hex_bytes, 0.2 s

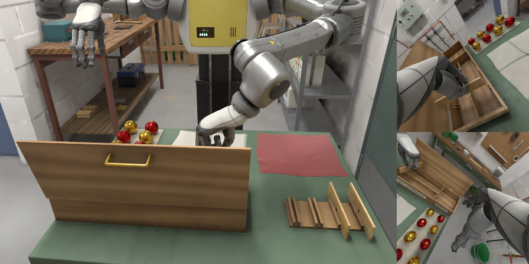R -300 218 893, 0 100 0, -11 0 -99, 104, tips 9 -10 133, 25 112 135, 7 113 135, -11 113 131. L 30 405 633, 0 100 1, 99 0 -11, 0, tips 17 -42 134, 26 -56 136, 7 -58 135, -11 -47 60. Base. Camera 539, -1 47 88, 100 3 0

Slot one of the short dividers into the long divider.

7FC80080280080080000080080080080080080080080080080080080081362280D800800800FF180080080D800800800800800800800800800800800800
